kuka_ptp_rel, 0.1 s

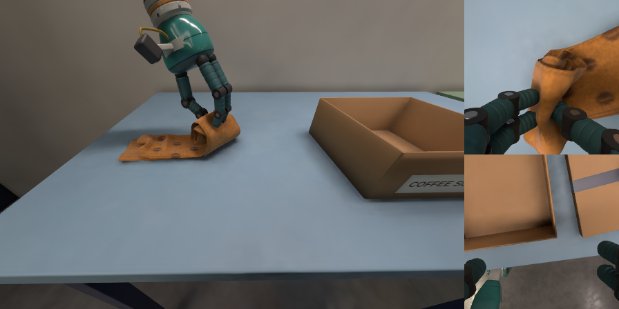R joints 78 94 -45 120 -76 95 -45, 398 -328 192, -1 0 -100, 6 -100 0, 100, tips 0 -59 146, 12 57 147, -12 58 147. L joints 114 61 -105 105 -63 48 126, 457 89 68, -10 -35 -93, 28 89 -36, 8, tips 0 15 147, 12 -10 148, -12 -10 148. Torso joints 437. Base. Head 9 37. Camera 190 13 188, 79 12 -61, 15 -99 0

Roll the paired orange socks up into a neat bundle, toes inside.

R: GRIP(100.1)
L: PTP_REL {A1 -3.37, A2 3.33, A3 1.02, A4 1.06, A5 1.83, A6 -4.01, A7 -1.19}
L: GRIP(0.0)
